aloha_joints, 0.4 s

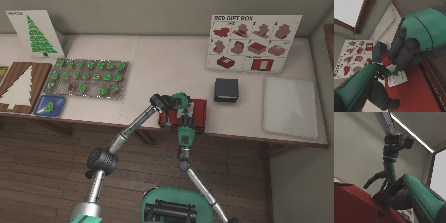R joints 16 15 -42 104 98 43 -88, 567 -33 917, 91 4 -41, 41 -1 91, 0, tips 15 42 124, 21 53 124, 4 53 125, -12 47 120, -28 51 109. L joints 71 14 -56 71 54 -69 -33, 636 1 906, 29 22 -93, -34 93 12, 69, tips 15 -5 124, 20 -88 125, 4 -89 125, -12 -90 122, -28 -91 109. Torso joints 239. Base. Camera 267 -93 1764, 36 16 -92, 13 -98 -12
[1.232, 0.249, -0.977, 1.245, 0.938, -1.200, -0.577, 0.72, 0.015, -0.005, 0.124, 0.020, -0.088, 0.125, 0.004, -0.089, 0.125, -0.012, -0.090, 0.122, -0.028, -0.091, 0.109, 0.271, 0.269, -0.740, 1.818, 1.708, 0.745, -1.540, 0.00, 0.015, 0.042, 0.124, 0.021, 0.053, 0.124, 0.004, 0.053, 0.125, -0.012, 0.047, 0.120, -0.028, 0.051, 0.109, 0.239, 0.000, 0.000, 0.000]

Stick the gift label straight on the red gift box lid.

[1.235, 0.248, -0.979, 1.246, 0.934, -1.206, -0.576, 0.73, 0.015, -0.005, 0.124, 0.021, -0.090, 0.125, 0.004, -0.089, 0.125, -0.012, -0.090, 0.122, -0.028, -0.091, 0.109, 0.271, 0.269, -0.739, 1.820, 1.710, 0.744, -1.542, 0.00, 0.018, 0.055, 0.120, 0.020, 0.043, 0.121, 0.005, 0.047, 0.122, -0.012, 0.048, 0.121, -0.027, 0.051, 0.109, 0.238, 0.000, 0.000, 0.000]
